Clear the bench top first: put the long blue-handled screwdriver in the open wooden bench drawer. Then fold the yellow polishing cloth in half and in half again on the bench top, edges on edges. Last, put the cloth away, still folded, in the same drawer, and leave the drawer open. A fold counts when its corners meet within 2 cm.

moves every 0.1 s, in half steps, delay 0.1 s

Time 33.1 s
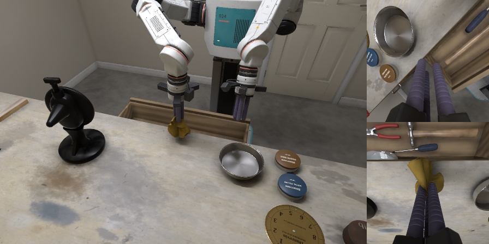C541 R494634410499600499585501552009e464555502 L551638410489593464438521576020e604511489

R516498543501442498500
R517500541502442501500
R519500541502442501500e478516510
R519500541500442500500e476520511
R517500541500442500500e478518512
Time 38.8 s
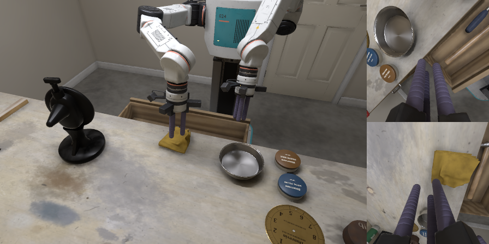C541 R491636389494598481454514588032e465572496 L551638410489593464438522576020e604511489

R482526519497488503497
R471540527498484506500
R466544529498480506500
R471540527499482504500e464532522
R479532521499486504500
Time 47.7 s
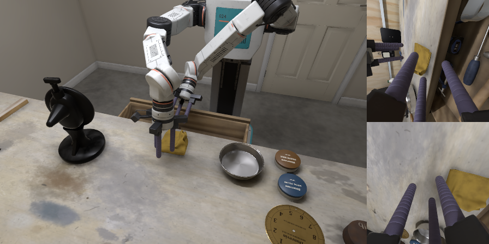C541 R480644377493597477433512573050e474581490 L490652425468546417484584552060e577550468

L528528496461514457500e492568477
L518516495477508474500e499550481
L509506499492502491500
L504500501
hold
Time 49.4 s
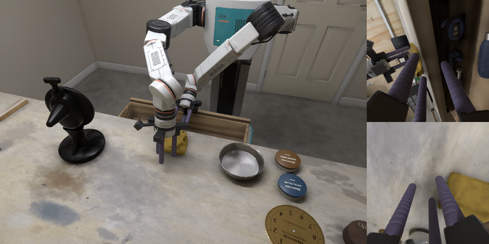C541 R481654378493597477429511569050e473585491 L492660421471535411510594533056e574565464

R514500542
R516498545
R514498542 L502498501
R514500542
R517498541
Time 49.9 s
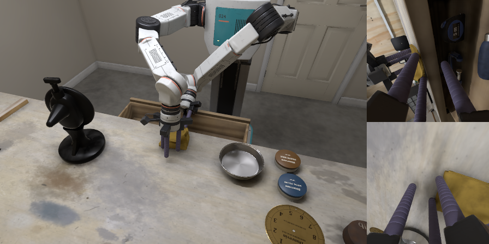C541 R485656388492597476428511568050e461582497 L492661421471535411510594533056e574565464

R516496538e479502514
R509496526
hold
R504498501
hold
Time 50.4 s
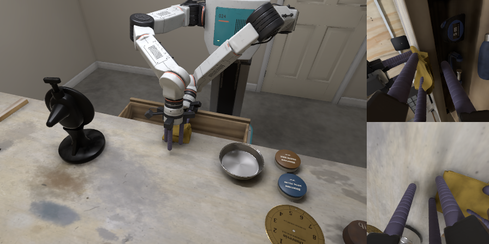C541 R487656396493597477428511568050e455581501 L492661421471535411511594533056e574565464

hold
hold
R502496501
L503496503
R502496501
hold
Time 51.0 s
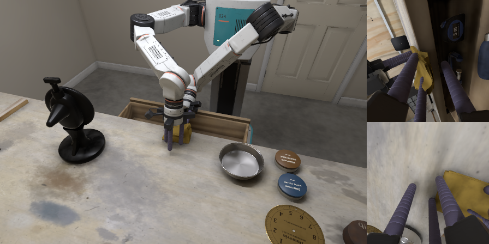C541 R487656395493597477428511568050e455581501 L492661421471535411511594533056e574565464

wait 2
L501498502500500500484
L503496503500500500462
L503492505
L503488505498500499460
L505488506500500500469
L505490506
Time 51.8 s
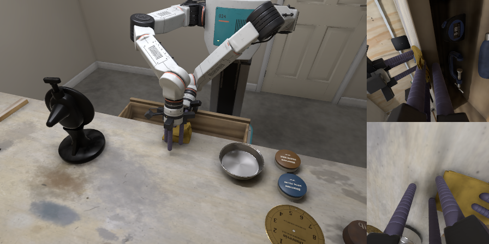C541 R487656395493597477428511568050e455581501 L492659422471534411511594532014e574564464

hold
hold
hold
R495472496 L505474506504500499500e516484495
R486444498 L514450510509500497500e533458493
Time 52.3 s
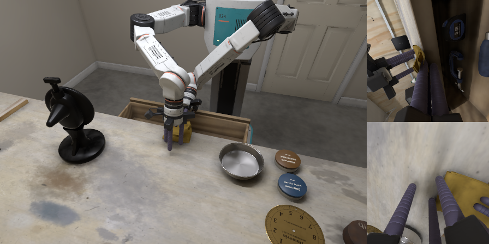C541 R486655395493597477428511568050e455580501 L492657423471536411511593534009e576562464

R476424516 L536448511519500493500e553442489
R469422539 L559458514526500491500e572442484
R464430562 L574466512528500492500e587446483
R465448581 L581476510530498490500e595454483
R471462596 L584486507531498488500e597464484
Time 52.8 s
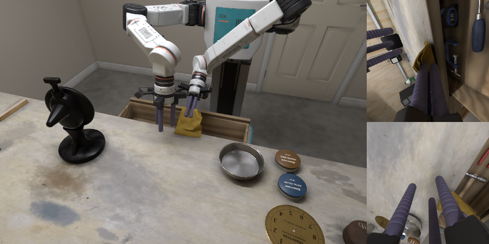C541 R478637404492597476428511568050e447572509 L505647425474554420517584551009e591548461

R482472601 L587494503531500488500e598474486
R495486605 L589502498530500492500e598486486
R508498603 L586510493528500492500e593496489
R515504588 L573512493523500492500e576502492
R514508569 L556510494516498495500e554504493
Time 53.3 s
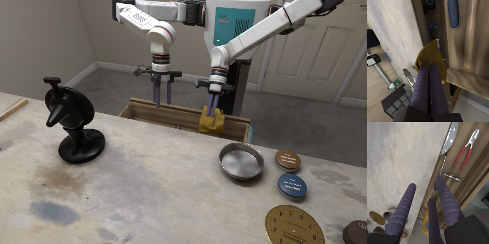C541 R476633431492597476428512568050e432568530 L528647425479575437523566571009e618541458

R509504538 L532504497509498497500
R504502514
L502500501
hold
hold
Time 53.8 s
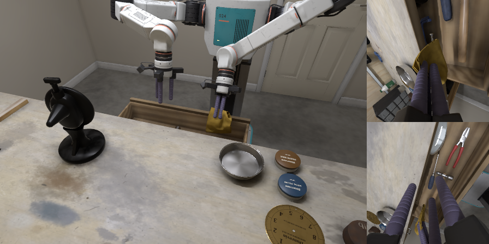C541 R477634438493597477428511568050e429568536 L533648424481579442524561575009e626541458

hold
hold
hold
hold
hold
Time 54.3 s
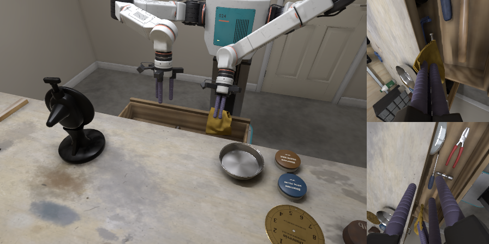C541 R477634438493597477428511568050e429568536 L533648424481579442524561575009e626541458

hold
hold
hold
hold
hold
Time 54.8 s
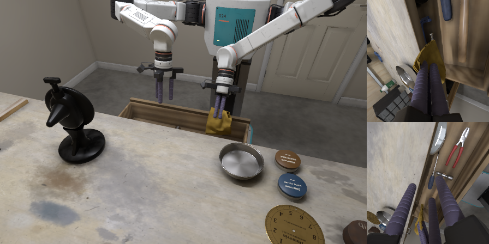C541 R477634438493597477428511568050e429568536 L533648424481579442524561575009e626541458

hold
L502522501498500499500
L501550498498500501500
L499568491493500502500e474552475
L498574485489500503500e471564472
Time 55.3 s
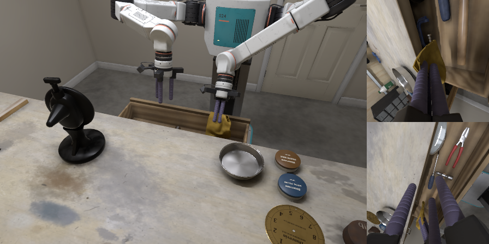C541 R477634438493597477428511568050e429568536 L533655424481578441524562574009e623544456

L494570477486500506500e470566474
L492560470483502507500e475564478
L490550465484502505500e476560482
L489540461488500505500e481552486
L489536461493500504500
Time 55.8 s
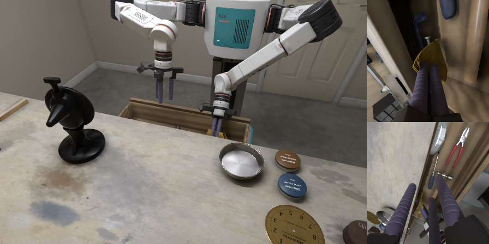C541 R477634438493597477428511568050e429568536 L530674414478569431521573565009e615562449

L492538466
L498542485504500499500
L503542505512500495500
L507540519516500495500
L509538526521500494500
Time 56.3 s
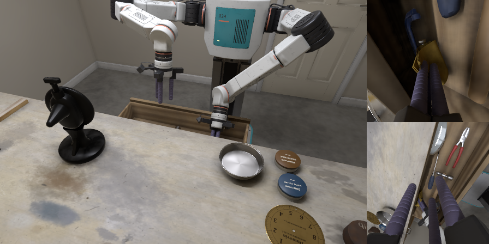C541 R477634438493597477428511568050e429568536 L529684411479572434522570568009e612569448

L510536528521500494500
L510530528521500494500e501512498
L507518519e505510497
L505504506504500499500e502504499
hold
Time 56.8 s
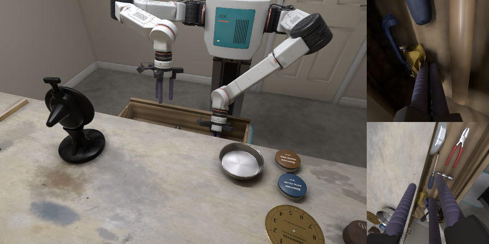C541 R477634438493597477428511568050e429568536 L530692417483582445525557578009e611570448

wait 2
L501496502500500500521
hold
L502496501
L503494503
L507478512
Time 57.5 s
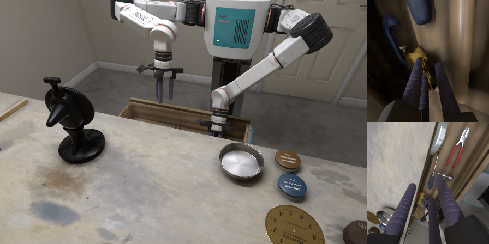C541 R477634438493597477428511568050e429568536 L530692417483582446525557578030e611570448

L509458524
L510436528504500499500
L512422529507500498500e525438514
L513410525512500495500e532434518
L516406522514500494500e535430523
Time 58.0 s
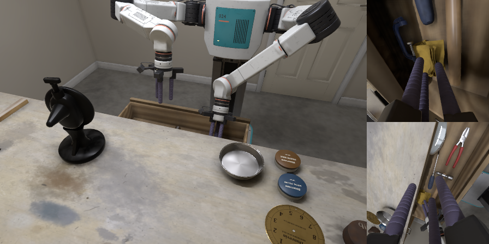C541 R477634438493597477428511568050e429568536 L532679422483583447525555579030e615559450

L520404517519500493500e542434525
L524406511521500494500e549446523
L525420506518500495500e546462520
L522438504514500496500e534478512
L511466503509500497500
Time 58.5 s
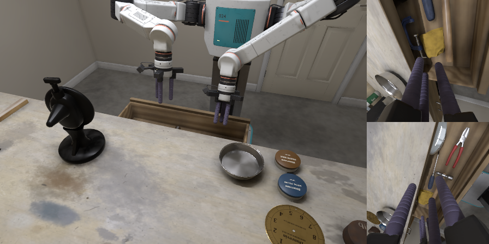C541 R477634438493597477428511568050e429568536 L538655426487591461528541587030e628542457

L504488501
hold
hold
hold
hold
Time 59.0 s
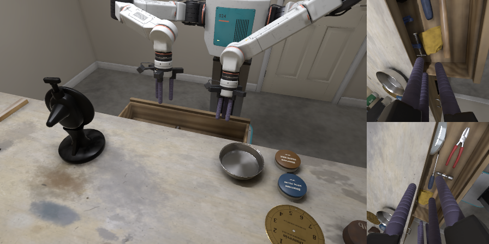C541 R477634438493597477428511568050e429568536 L539651426488593465529537588030e630541458

hold
hold
hold
hold
hold
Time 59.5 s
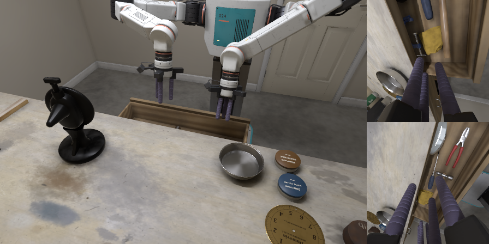C541 R477634438493597477428511568050e429568536 L539651426488593465529537588030e630541458

hold
hold
hold
hold
hold
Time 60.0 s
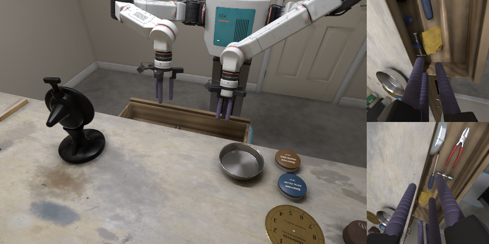C541 R477634438493597477428511568050e429568536 L539651426488593465529537588030e630541458

done
